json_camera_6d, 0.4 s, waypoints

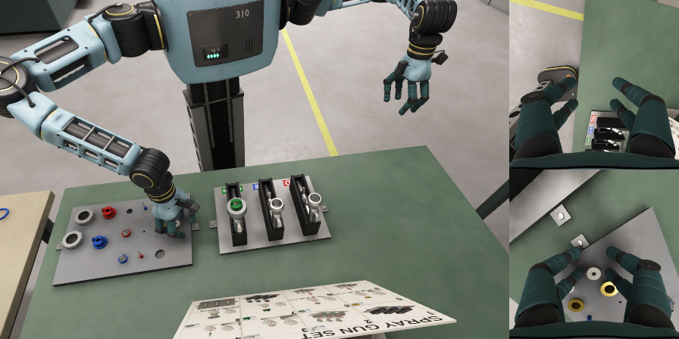R -197 148 786, 12 68 73, -39 71 -59, 33, tips 19 -25 131, 19 24 131, -19 24 131, -19 -24 131. L 403 -185 812, 2 71 71, 31 67 -68, 49, tips 19 33 131, 19 -33 131, -19 -33 131, -19 33 131. Base. Camera 715, 1 -64 -77
{"right": {"position": [-0.197, 0.148, 0.786], "rotation": [0.914, 0.214, -0.346, -0.390, 0.706, -0.592], "gripper": 0.033, "thumb": [0.019, -0.025, 0.131], "index": [0.019, 0.024, 0.131], "middle": [-0.019, 0.024, 0.131], "ring": [-0.019, -0.024, 0.131]}, "left": {"position": [0.403, -0.185, 0.812], "rotation": [0.951, -0.229, 0.208, 0.309, 0.669, -0.676], "gripper": 0.049, "thumb": [0.019, 0.033, 0.131], "index": [0.019, -0.033, 0.131], "middle": [-0.019, -0.033, 0.131], "ring": [-0.019, 0.033, 0.131]}, "base": [0.000, 0.000, 0.000]}

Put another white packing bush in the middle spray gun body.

{"right": {"position": [-0.197, 0.149, 0.788], "rotation": [0.913, 0.213, -0.347, -0.390, 0.706, -0.591], "gripper": 0.020, "thumb": [0.019, -0.014, 0.131], "index": [0.019, 0.014, 0.131], "middle": [-0.019, 0.014, 0.131], "ring": [-0.019, -0.014, 0.131]}, "left": {"position": [0.403, -0.185, 0.813], "rotation": [0.951, -0.228, 0.209, 0.309, 0.669, -0.676], "gripper": 0.049, "thumb": [0.019, 0.033, 0.131], "index": [0.019, -0.034, 0.131], "middle": [-0.019, -0.033, 0.131], "ring": [-0.019, 0.033, 0.131]}, "base": [0.000, 0.000, -0.001]}
